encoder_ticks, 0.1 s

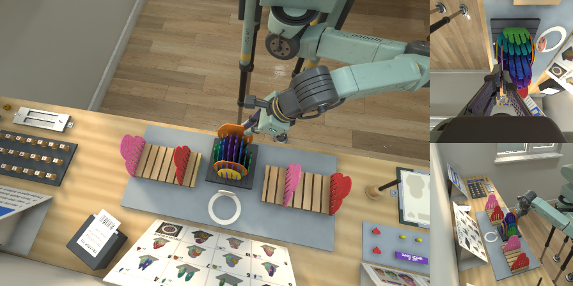R joints -72 103 61 122 48 84 30, 569 -62 1021, -1 -44 -90, 100 0 -1, 3. Torso joints 610. Camera 870 -55 1650, -36 -14 -92, -22 97 -6
1233,3223,2742,3441,2600,3005,2393,3,610

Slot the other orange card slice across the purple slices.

1232,3219,2748,3447,2606,3000,2393,0,610
